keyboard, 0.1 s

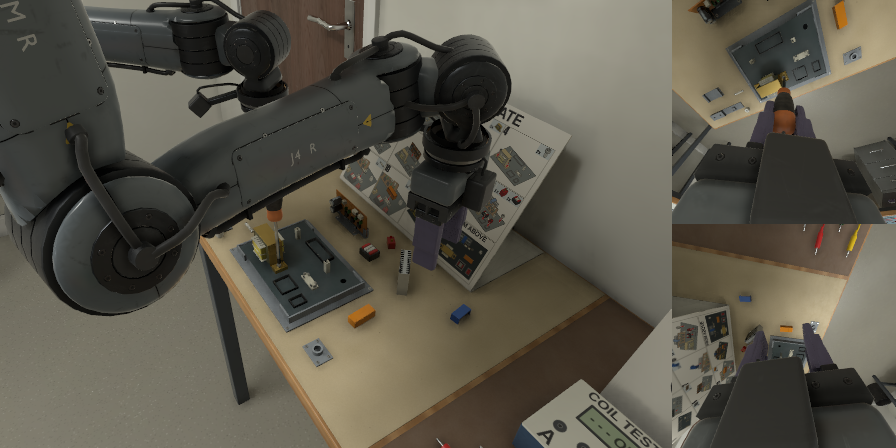R 125 397 450, 0 100 0, -61 0 -79, 52. L -100 425 629, 0 100 -1, -4 -1 -100, 28. Base. Camera 630, 0 63 78, 100 0 0

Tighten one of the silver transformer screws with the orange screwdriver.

L> w1 q12 x28
